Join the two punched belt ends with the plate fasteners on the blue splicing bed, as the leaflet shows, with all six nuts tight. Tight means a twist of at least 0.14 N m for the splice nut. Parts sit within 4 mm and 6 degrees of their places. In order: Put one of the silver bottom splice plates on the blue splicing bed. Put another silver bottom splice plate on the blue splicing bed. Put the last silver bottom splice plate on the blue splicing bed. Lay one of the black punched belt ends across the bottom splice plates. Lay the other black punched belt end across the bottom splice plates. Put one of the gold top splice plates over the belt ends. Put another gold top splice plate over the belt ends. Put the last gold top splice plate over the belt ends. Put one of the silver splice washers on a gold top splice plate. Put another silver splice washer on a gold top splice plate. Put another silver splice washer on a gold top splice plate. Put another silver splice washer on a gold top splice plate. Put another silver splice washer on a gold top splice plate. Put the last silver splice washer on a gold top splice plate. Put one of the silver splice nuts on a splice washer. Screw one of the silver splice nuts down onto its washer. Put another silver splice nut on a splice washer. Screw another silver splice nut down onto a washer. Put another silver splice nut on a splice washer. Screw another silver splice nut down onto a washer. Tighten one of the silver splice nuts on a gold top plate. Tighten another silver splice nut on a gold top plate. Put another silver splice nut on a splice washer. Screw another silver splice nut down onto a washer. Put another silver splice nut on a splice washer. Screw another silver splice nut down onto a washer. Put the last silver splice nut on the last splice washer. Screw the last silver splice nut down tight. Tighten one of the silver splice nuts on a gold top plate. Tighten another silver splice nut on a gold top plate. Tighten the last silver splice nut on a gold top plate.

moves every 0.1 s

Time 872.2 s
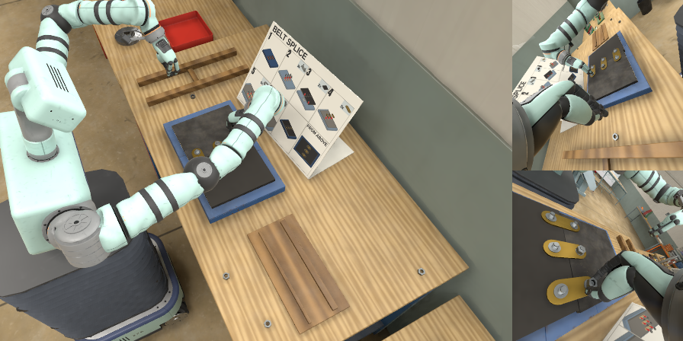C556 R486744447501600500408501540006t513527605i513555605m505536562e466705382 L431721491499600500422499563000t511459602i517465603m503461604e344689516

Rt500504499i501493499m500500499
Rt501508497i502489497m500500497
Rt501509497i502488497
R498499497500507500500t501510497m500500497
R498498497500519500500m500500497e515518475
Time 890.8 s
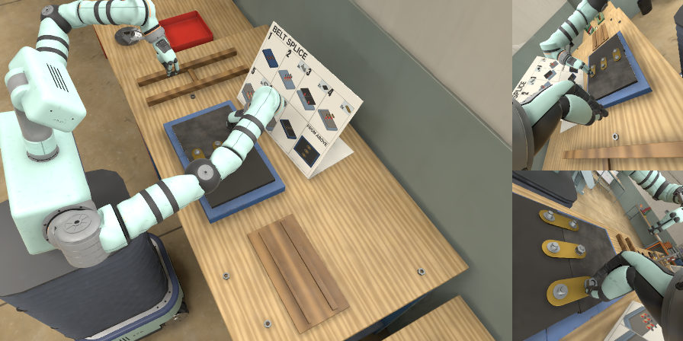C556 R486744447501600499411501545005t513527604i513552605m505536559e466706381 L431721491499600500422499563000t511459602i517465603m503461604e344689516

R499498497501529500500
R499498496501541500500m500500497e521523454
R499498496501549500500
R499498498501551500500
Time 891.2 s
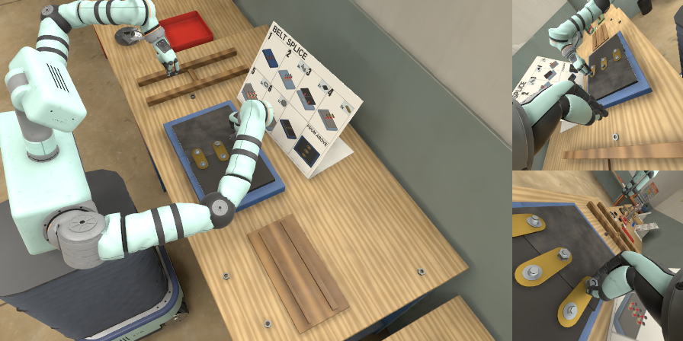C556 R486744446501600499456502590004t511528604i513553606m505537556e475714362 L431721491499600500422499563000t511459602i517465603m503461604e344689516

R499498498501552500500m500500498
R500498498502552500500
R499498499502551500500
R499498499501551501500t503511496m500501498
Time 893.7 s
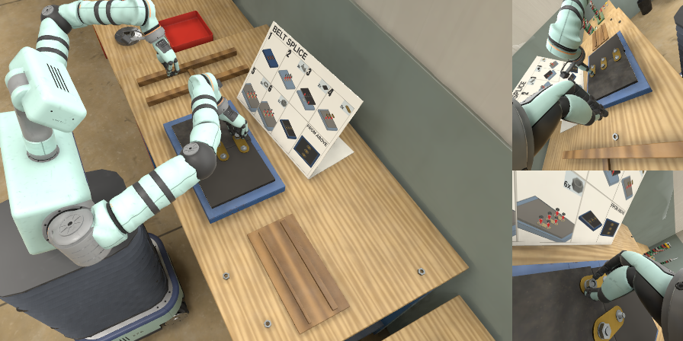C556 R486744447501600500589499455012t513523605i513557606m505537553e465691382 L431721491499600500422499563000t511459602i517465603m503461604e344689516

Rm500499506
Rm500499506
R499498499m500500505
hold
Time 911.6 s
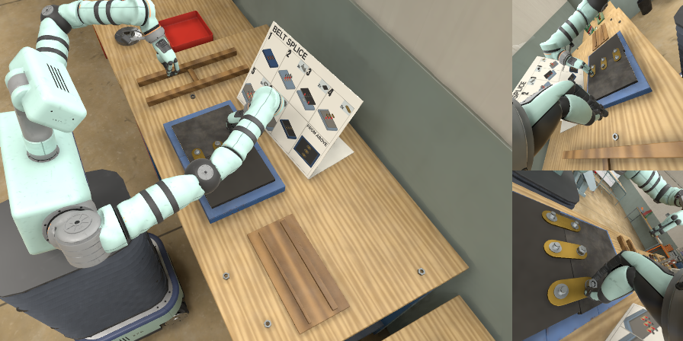C556 R486744447500600500408500540007t513525604i513552605m506537562e466706381 L431721491499600500422499563000t511459602i517465603m503461604e344689516

Rt500512497i501491497
Rm500500497
R498498497500506500500t501510497i502490497m500500497
R498499498500517500500
R498499498500529500500m500500497
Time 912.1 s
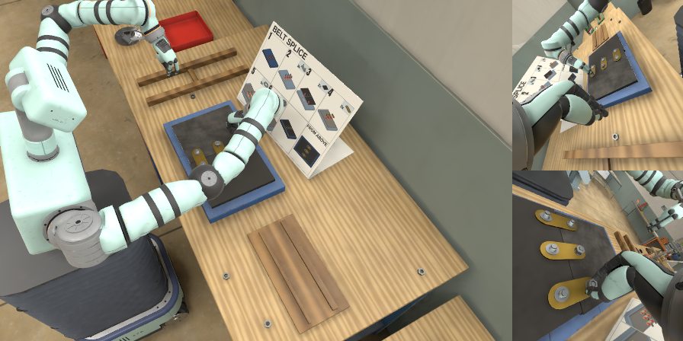C556 R486744447501600499414501550005t512526604i514551605m506537558e469709376 L431721491499600500422499563000t511459602i517465603m503461604e344689516

R499498497501541500500i501491497e519521456
R499498497501549500500
R499498498501552500500t503510497m500500498
R499498498501552500500
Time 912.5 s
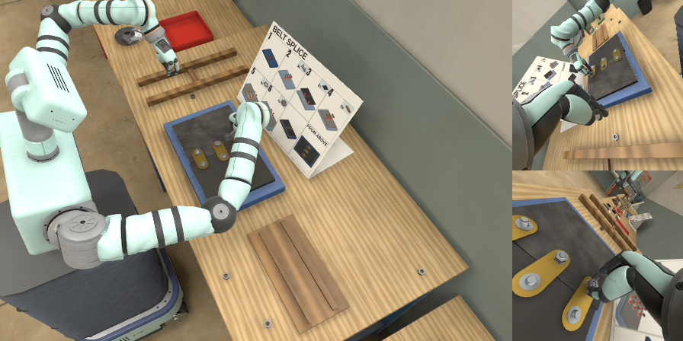C556 R486744446501600499467502594005t511527604i513552605m506537556e477714357 L431721491499600500422499563000t511459602i517465603m503461604e344689516

R499499498502551500500
R499498498502551500500m500500498
R499498498501552500500e501487503
R499498498501552500500
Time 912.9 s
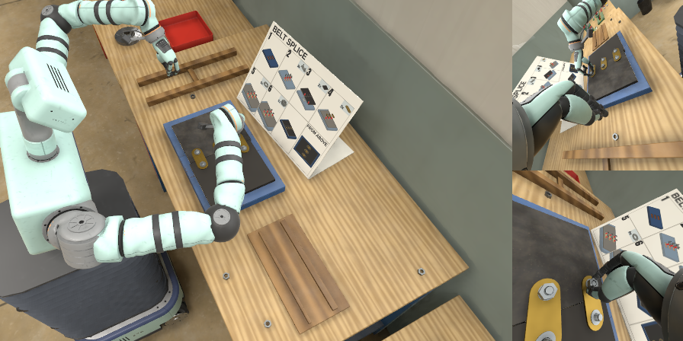C556 R485745446500600499543501590005t512528604i513553605m506537553e479709351 L431721491499600500422499563000t511459602i517465603m503461604e344689516

R499498499500551500500
R499498499500552499500t503507498m500501499
R499498498500552499500
R499498498500552499500
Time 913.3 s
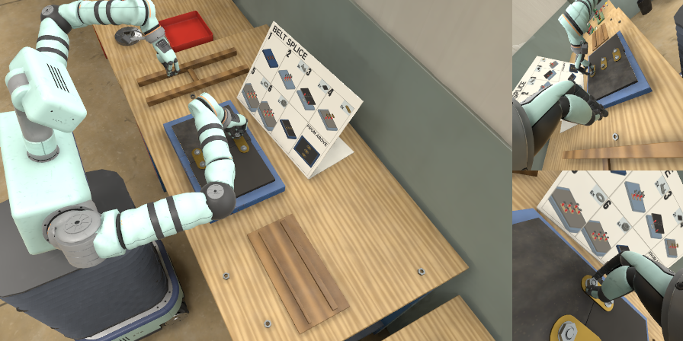C556 R485745446499600500594501533005t514528604i513553605m506538552e476700363 L431721491499600500422499563000t511459602i517465603m503461604e344689516

R499498498499552499500
R499497499499547499500
R499497499500538499500
R499497498500526499500
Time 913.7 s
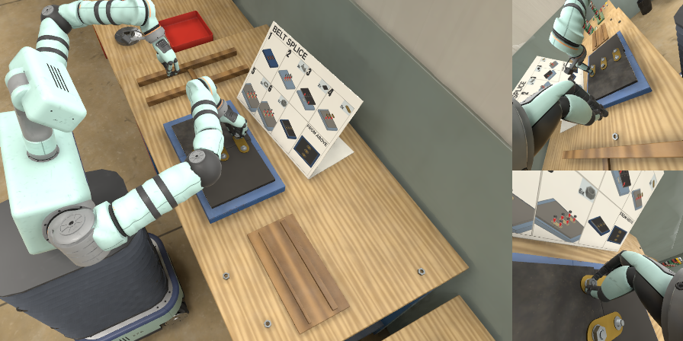C556 R486745446500600500594500465005t515528604i513552605m506538552e467692379 L431721491499600500422499563000t511459602i517465603m503461604e344689516

R499497498499512499500
Rt499509498i501489497
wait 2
Rt500506498i501494498
R498499498t500501500i500499500
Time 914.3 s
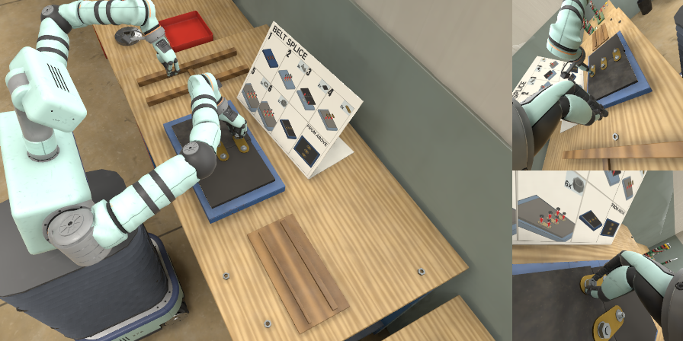C556 R486744447501600499590499456006t514527604i513552605m506538552e465690382 L431721491499600500422499563000t511459602i517465603m503461604e344689516

Rt500499500i500501500
Rt500498500i500501500
Rt500497500i500501500
Rt500497500i500502500
Rt500493500i500507499m500499502
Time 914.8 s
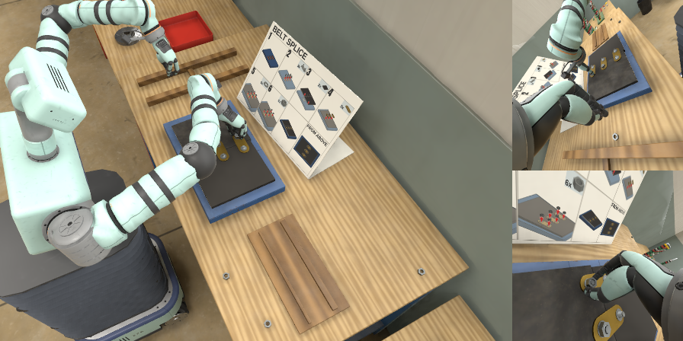C556 R485745446501600499590499456011t514524604i513555606m506538552e465690382 L431721491499600500422499563000t511459602i517465603m503461604e344689516

Rt499494500m500499505
Rt499495500i500505500m500500506
Rm499500506
R500498499501496500500m499500505
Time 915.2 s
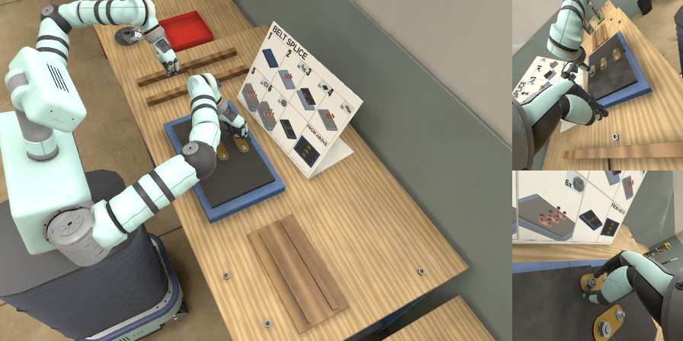C556 R485745446501600499590499457019t513518604i513561605m505537559e465690382 L431721491499600500422499563000t511459602i517465603m503461604e344689516

R500498499501485500500m500499504
R500498498500472500500
R499499498500459500500
R499499498500452501500
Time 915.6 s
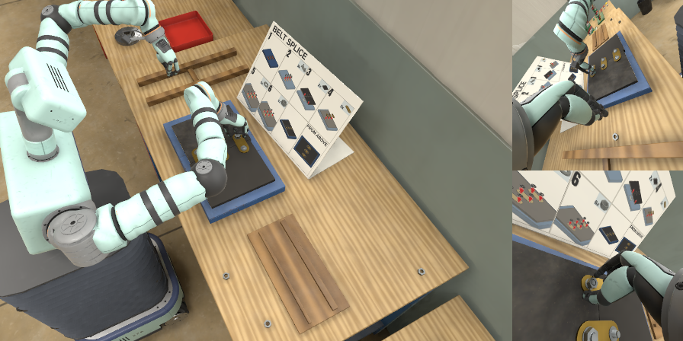C556 R485745447500600500600500505019t513518604i513561605m506536562e471695373 L431721491499600500422499563000t511459602i517465603m503461604e344689516

R499498498500449501500
R500498499500448500500
R500499499501449500500
R499499498501449500500
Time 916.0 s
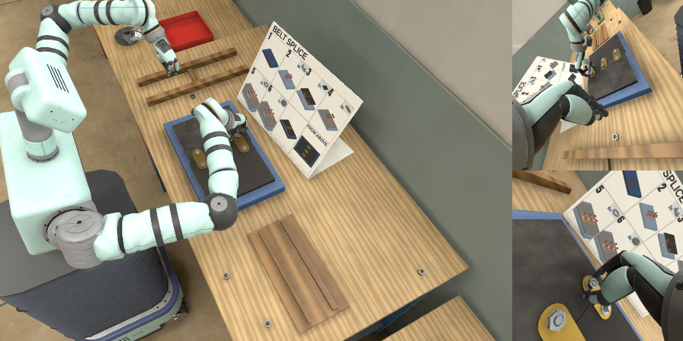C556 R485745446501600499568500574019t513518604i513561605m506536562e478706357 L431721491499600500422499563000t511459602i517465603m503461604e344689516

R499498498500448500500
R500498499500448501500
R501499499501449502500
R500499499501449501500
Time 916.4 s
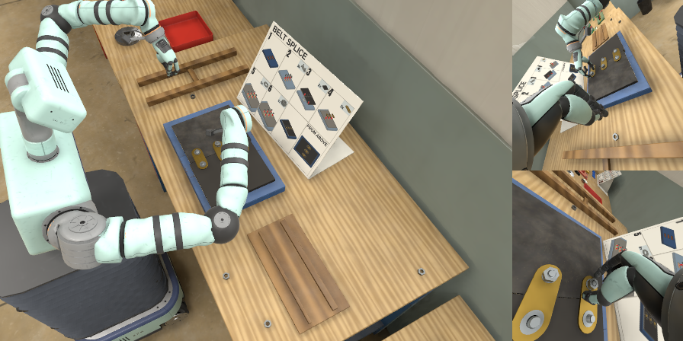C556 R486744446501600499495501600019t513518604i513561605m506536562e478712351 L431721491499600500422499563000t511459602i517465603m503461604e344689516

R499499499500449501500
R500498499500448501500
R499498499500448500500
R499498499500452500500
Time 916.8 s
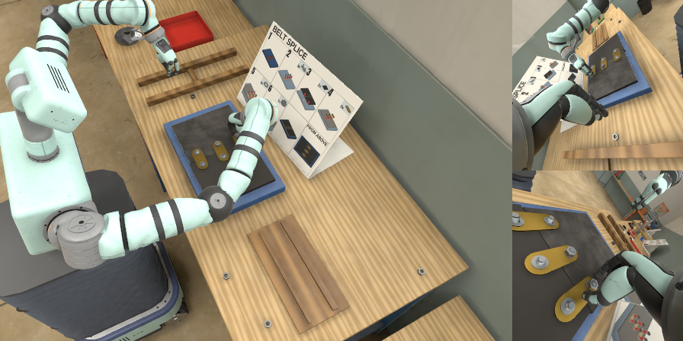C556 R486744446500600500426500567019t513518604i513561605m506536562e474713365 L431721491499600500422499563000t511459602i517465603m503461604e344689516

R499498499500462500500
R498499499500474499500
R498499498499487499500
hold
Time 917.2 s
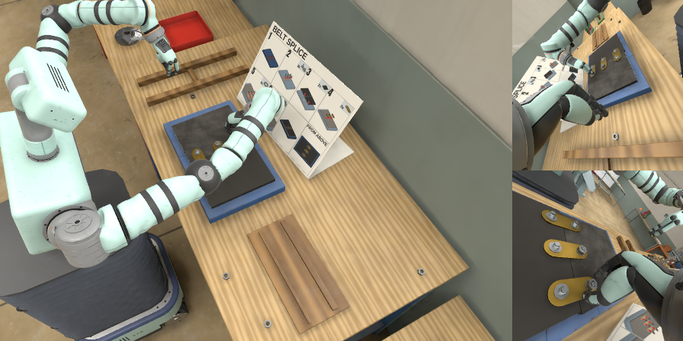C556 R486745447499600500408499540019t513518604i513561605m506536562e466707381 L431721491499600500422499563000t511459602i517465603m503461604e344689516

hold
R499498497
hold
hold
hold
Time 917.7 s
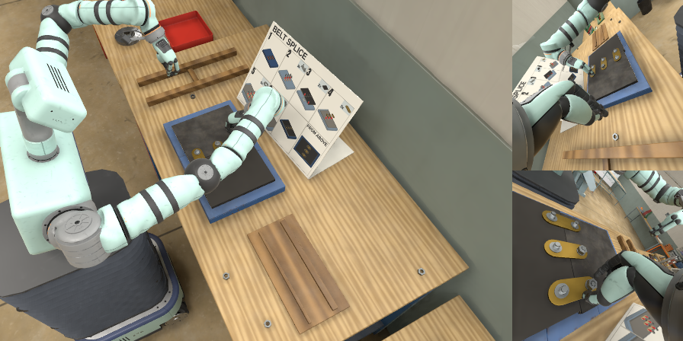C556 R486744446500600500408500540019t513518604i513561605m506536562e466706382 L431721491499600500422499563000t511459602i517465603m503461604e344689516

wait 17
Ri500499500
Rt499505500i500495500
hold
Rt500505500i500494500
Rt500504500i500494500
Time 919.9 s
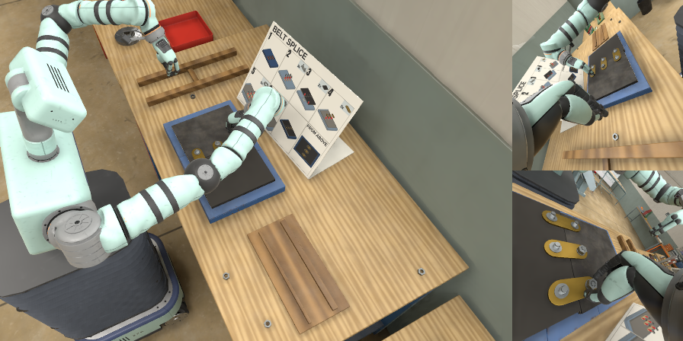C556 R486744446500600500408500540012t513522604i513557606m506536562e466706382 L431721491499600500422499563000t511459602i517465603m503461604e344689516

Rt500504500i500494500
Rt500504500i500494500
Rt500504500i500499500
Rt500501500i501497499
Rt500505499i501493498
Rt501509497i502488496m500500497
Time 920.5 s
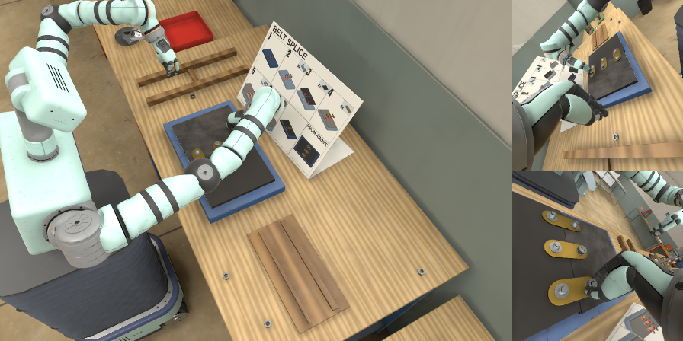C556 R486744446500600500408500540007t513525605i513552606m506536562e466706382 L431721491499600500422499563000t511459602i517465603m503461604e344689516

Rt501511497i502487496
hold
R498498497500507500500t501511497m500500497
R498498497500519500500
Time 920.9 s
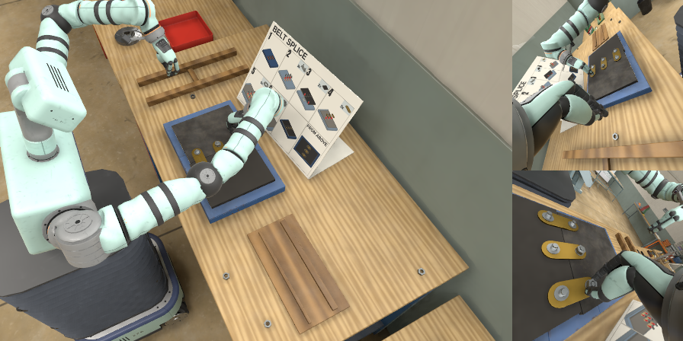C556 R486744447500600499412501548005t512526605i513551605m506537558e467707379 L431721491499600500422499563000t511459602i517465603m503461604e344689516

R499498497501532500500m500500497
R499498497501544500500
R499499497501550500500m500500497
R499499497501552500500
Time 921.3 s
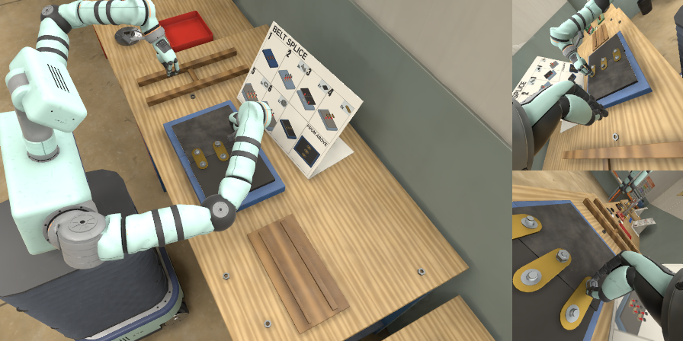C556 R486744446501600499461502592005t511527604i513551606m506537555e476714360 L431721491499600500422499563000t511459602i517465603m503461604e344689516

R499498498501552500500
R499499498501551500500t504510497m500501498
R499499498502551500500
R499498498501552500500
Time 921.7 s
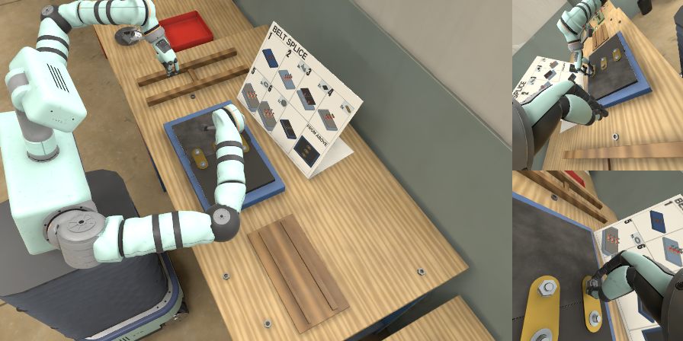C556 R485745446500600499528501596005t512528604i513552606m506537553e479709351 L431721491499600500422499563000t511459602i517465603m503461604e344689516

R498498498501552500500
R498498498501552499500
R499498498500552499500
R498498499500552500500
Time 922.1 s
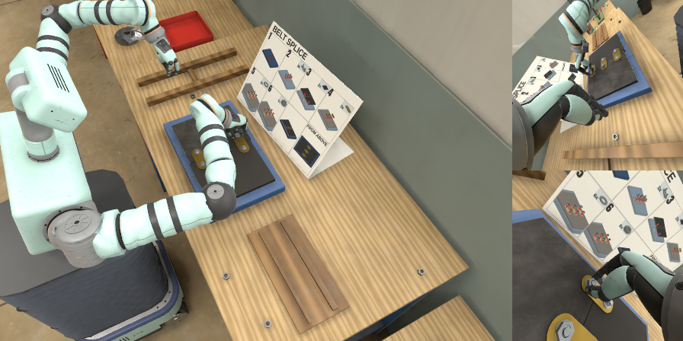C556 R485745446499600500592500539005t513528604i513552606m506538553e477700360 L431721491499600500422499563000t511459602i517465603m503461604e344689516

R498498499500552499500
R498498498499551499500
R498498498499545499500
R499498499500536499500
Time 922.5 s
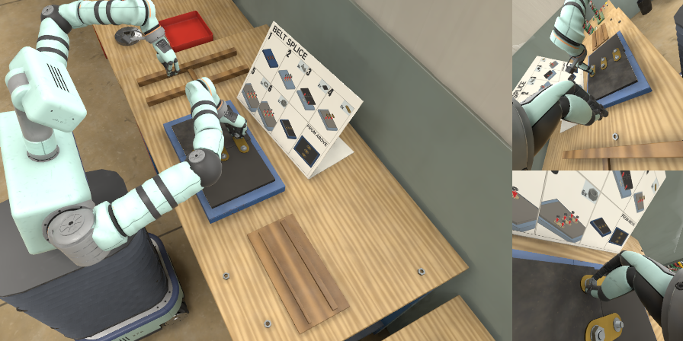C556 R485745446500600500595500469005t514528604i513552606m506538553e468691377 L431721491499600500422499563000t511459602i517465603m503461604e344689516

R499497499500523499500
R498497498500510500500
hold
hold
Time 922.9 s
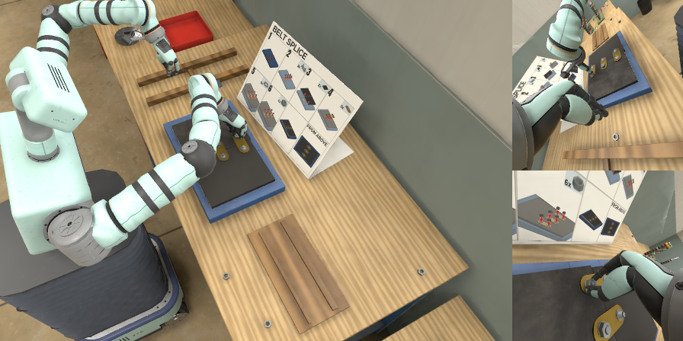C556 R485745446500600500589500455005t514527604i513552606m506538553e464689382 L431721491499600500422499563000t511459602i517465603m503461604e344689516

hold
Rt500505499i501493498
R499499499t500499500i500499500
Ri500501500
Rt500498500i500502500
Rt500498500i500502500
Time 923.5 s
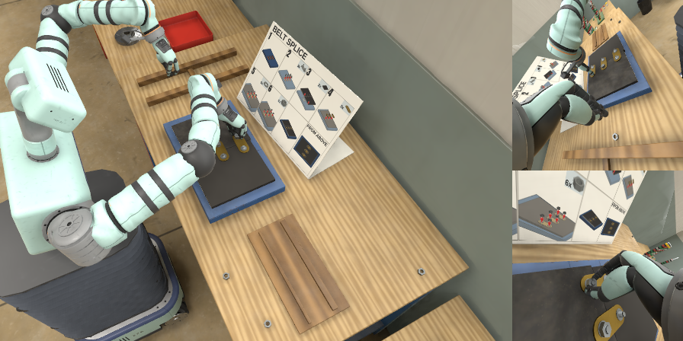C556 R485745447500600500590500456008t514526604i513554606m506538553e464689382 L431721491499600500422499563000t511459602i517465603m503461604e344689516

Rt500497500i500502500
Rt500492500i500508499m500499504
Rt499493500i499509499m500499506
R499498498m500499507
Ri500501500m500500505
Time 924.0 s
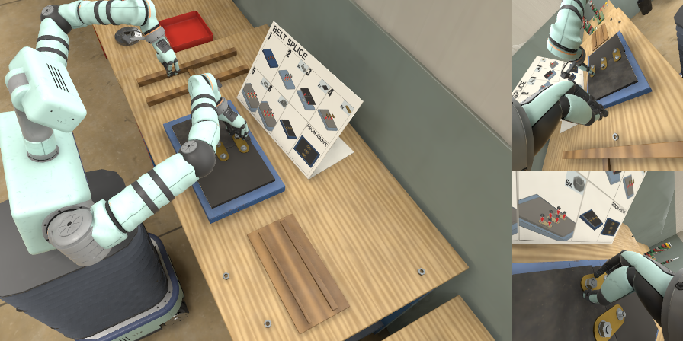C556 R485745447500600500590500456019t513518605i513563605m506536558e464689382 L431721491499600500422499563000t511459602i517465603m503461604e344689516

R499498498500494500500m499500504
R500498498500482500500i500498500
R500499498500469500500
R500499498500457500500
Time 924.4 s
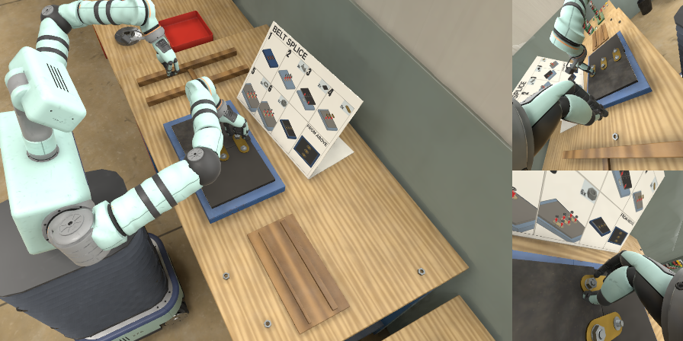C556 R485745446500600500598500481019t513517604i513562605m505536562e469691376 L431721491499600500422499563000t511459602i517465603m503461604e344689516

R500499498500451500500
R500499498500449500500
R499499498501448500500
R499499499501448501500
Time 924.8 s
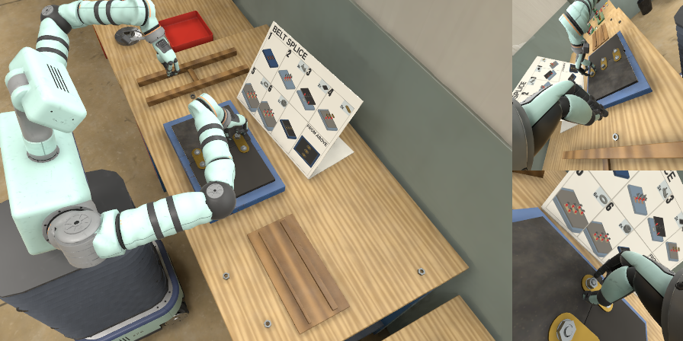C556 R485745446501600499584500555019t513517604i513562605m505536562e477702359 L431721491499600500422499563000t511459602i517465603m503461604e344689516

R500499499500449501500
R500499498500449500500
R500498498501449501500
R500498499501449501500
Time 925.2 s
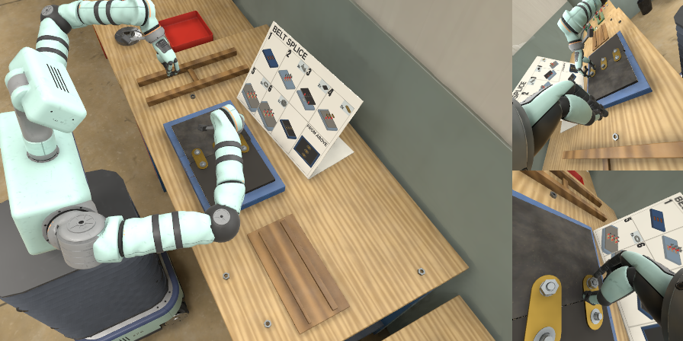C556 R485745446501600498530501595019t513517604i513562605m505536562e479710350 L431721491499600500422499563000t511459602i517465603m503461604e344689516

R500498500501449501500
R499498500500449501500
R499499499500448501500
R499499499500448501500
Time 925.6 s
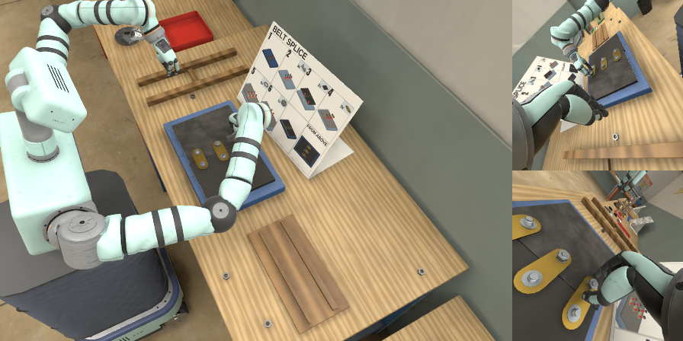C556 R486745446500600500445500584019t513517604i513562605m505536562e476713361 L431721491499600500422499563000t511459602i517465603m503461604e344689516

R498498500500454500500
R498497500500463499500
R498498498499476499500
R498498497499490499500
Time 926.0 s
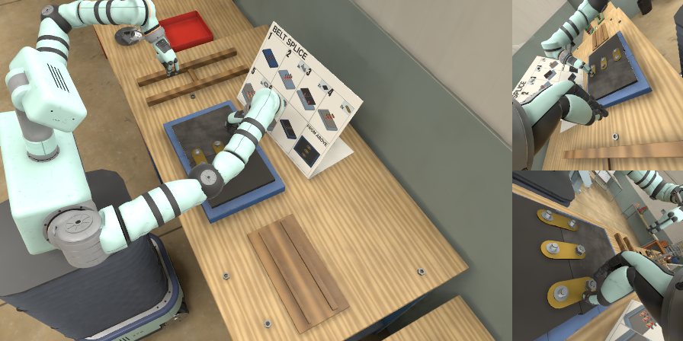C556 R486744447500600501409499542019t513517604i513562605m505536562e467707380 L431721491499600500422499563000t511459602i517465603m503461604e344689516

hold
hold
hold
hold
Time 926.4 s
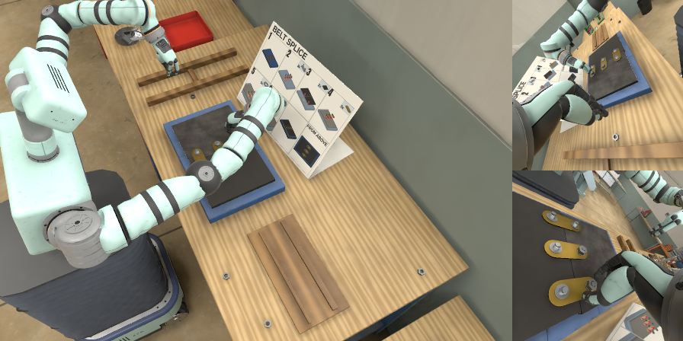C556 R486744446500600500408500540019t513517604i513562605m505536562e467706381 L431721490499600500422499563000t511459602i517465603m503461604e344689516

hold
hold
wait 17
Rt500502500i500499500
Rt500505500i500495500
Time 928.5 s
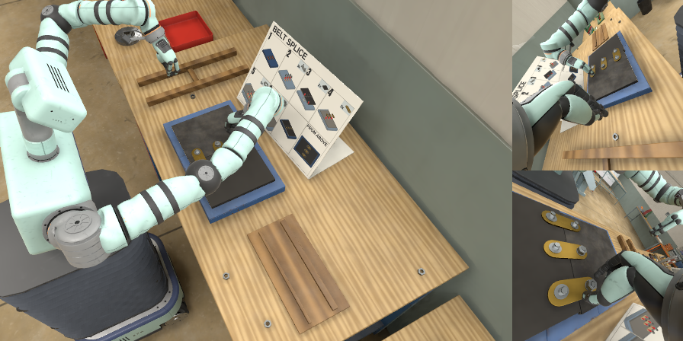C556 R486744446500600500408500540018t513518604i513561605m505536562e467706381 L431721491499600500422499563000t511459602i517465603m503461604e344689516

R499499497
Rt500504500i500495500
Rt500504500i500495500
Rt499504500i500495500
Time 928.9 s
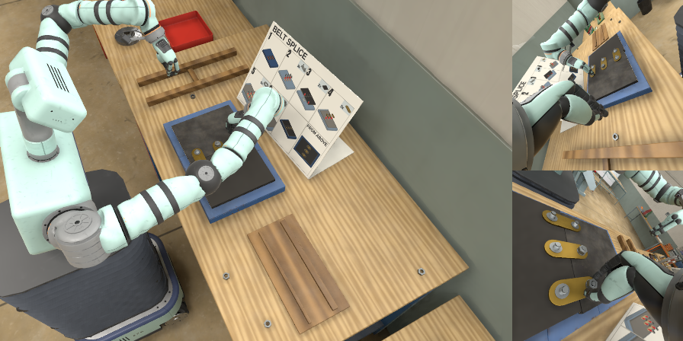C556 R486745446500600500408500540010t513524605i513555605m505536562e467706381 L431721491499600500422499563000t511459602i517465603m503461604e344689516

Rt499504500i500495500
Rt499504500i500495500
Rt500504500i500499500
Rt501503499i501496499
Rt501507497i501492497m500500498
Rt501510496i502488496m501500497
hold
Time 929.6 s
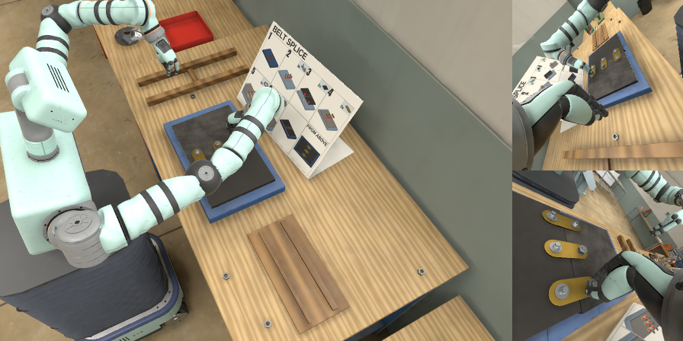C556 R486745446500600500408500540005t513527604i513552605m505536561e467706381 L431721491499600500422499563000t511459602i517465603m503461604e344689516

R498498497500509500500t501510497m500500497
R498498497500522500500m500500497
R499498497501535500500
R499498497501545500500e518519455
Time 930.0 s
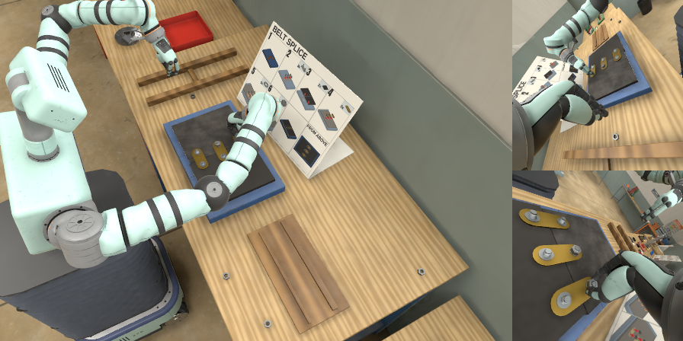C556 R486745446501600499425501566005t512527604i514551605m505537557e473711369 L431721491499600500422499563000t511459602i517465603m503461604e344689516

R499498498501550500500m500500497
R499498498501552500500
R499498498501552500500
R499499498502552500500
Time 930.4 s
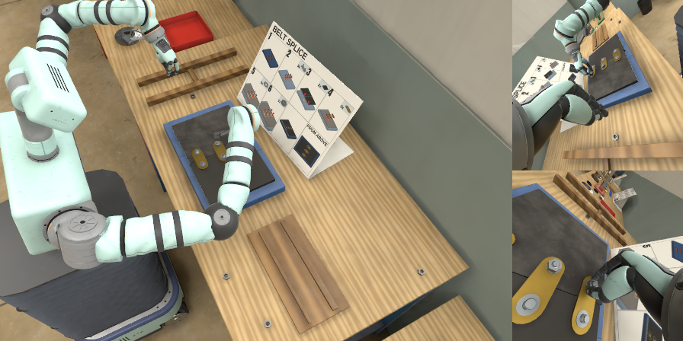C556 R485745446501600498484502599005t511527604i514552605m506537555e478712352 L431721491499600500422499563000t511459602i517465603m503461604e344689516

R499499498502551500500t504509498m500501499
R499498498501551500500
R499498498500552500500
R499499498500552500500
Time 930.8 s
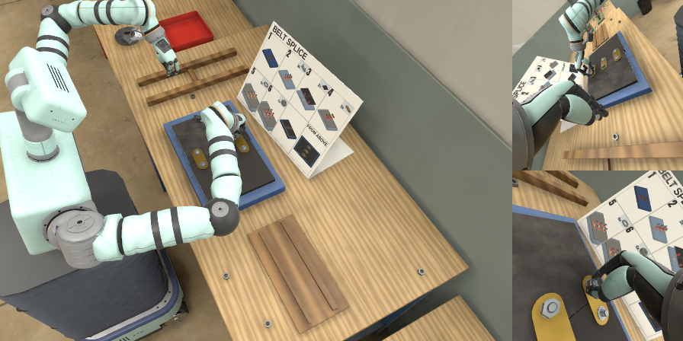C556 R485745446500600499566501575005t513528604i514553605m506537554e479704354 L431721491499600500422499563000t511459602i517465603m503461604e344689516

R499498498500552499500
R499498498500552499500
R499498498500552499500
R499498498499551499500
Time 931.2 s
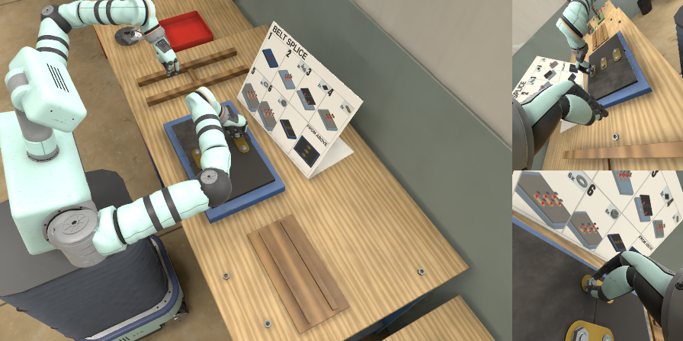C556 R485745446499600501600501506005t514528604i514553605m506538553e473695370 L431721491499600500422499563000t511459602i517465603m503461604e344689516

R499498499499544499500
R499498499500534499500
R499497498500520499500
hold
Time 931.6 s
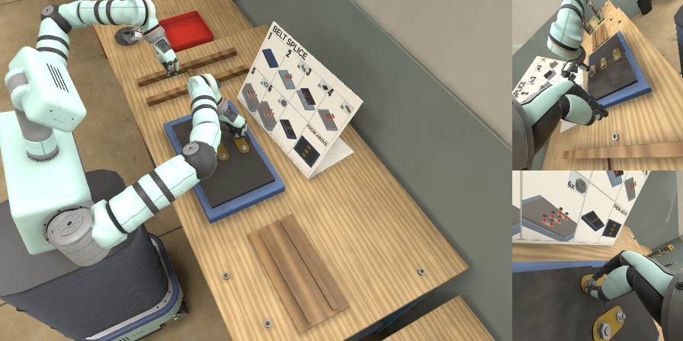C556 R485745447500600500590500457005t514527604i514552605m506538553e465689382 L431721491499600500422499563000t511459602i517465603m503461604e344689516

R499498498
hold
Rt500509497m500500499
Rt500504499i500495499
R499499498500501500500t500499500i500501500m500500501
